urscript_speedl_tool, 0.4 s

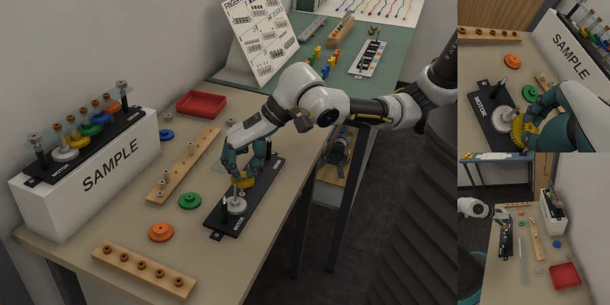R 31 527 645, -4 100 -3, -99 -4 -10, 10, tips 16 33 125, 25 57 126, 7 59 126, -10 42 58, -22 41 52. Base. Camera 608, 0 59 81, 100 0 0

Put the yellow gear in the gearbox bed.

speedl(in_tool([0.000, 0.000, 0.018, 0.00, 0.00, 0.00]), a=5)
rq_move(255)
set_thumb([0.000, 0.000, 0.000])
set_index([0.000, 0.000, 0.000])
set_middle([0.000, 0.000, 0.000])
set_ring([0.000, 0.000, 0.000])
set_little([0.000, 0.000, 0.000])
set_base([0.000, 0.000, 0.000])
